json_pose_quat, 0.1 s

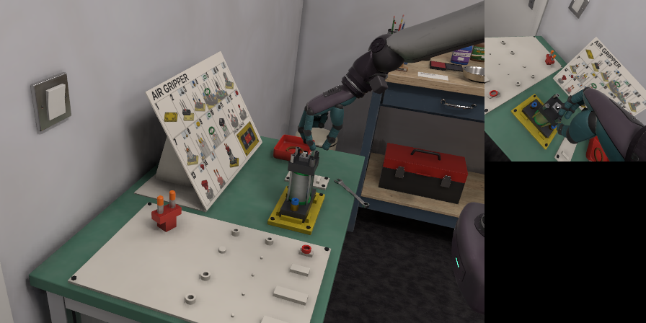R 467 -64 165, -1 0 -100, 97 26 -1, 14, tips 15 32 124, 23 61 126, 6 62 125, -10 40 66, -21 39 59. Base. Camera 344 881 588, 27 -85 -46, -94 -33 6
{"arm": {"position": [0.467, -0.064, 0.165], "rotation": [0.005, -0.610, -0.792, 0.004], "gripper": 0.014, "thumb": [0.015, 0.032, 0.124], "index": [0.023, 0.061, 0.126], "middle": [0.006, 0.062, 0.125], "ring": [-0.010, 0.040, 0.066], "little": [-0.021, 0.039, 0.059]}, "base": [0.000, 0.000, 0.000]}

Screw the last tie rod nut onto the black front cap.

{"arm": {"position": [0.469, -0.064, 0.166], "rotation": [0.001, -0.396, -0.918, -0.003], "thumb": [0.015, 0.033, 0.124], "index": [0.024, 0.060, 0.126]}}
